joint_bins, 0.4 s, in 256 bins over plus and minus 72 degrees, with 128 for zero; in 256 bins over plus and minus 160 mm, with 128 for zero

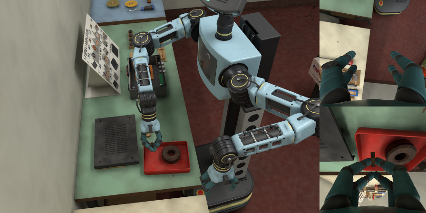R joints 80 1 -98 84 79 -56 -86, 415 174 902, 7 42 -91, -99 16 0, 2, tips 18 -8 130, 19 10 130, -19 7 130, -19 -2 129. L joints 69 126 -74 130 98 -81 3, 247 480 1000, 0 0 -100, -100 2 0, 76, tips 19 46 131, 19 -46 131, -19 -46 131, -19 46 132. Torso joints 720. Base. Camera 561 986 2030, -16 -67 -73, -96 27 -4

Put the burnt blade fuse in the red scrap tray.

125 128 125 127 125 131 127 0 128 128 129 128 128 128 128 128 128 128 128 128 128 128 128 128 128 128 128 172 128 128 128 128 128 128 128 128 128 128 128 128 128 128 128 128
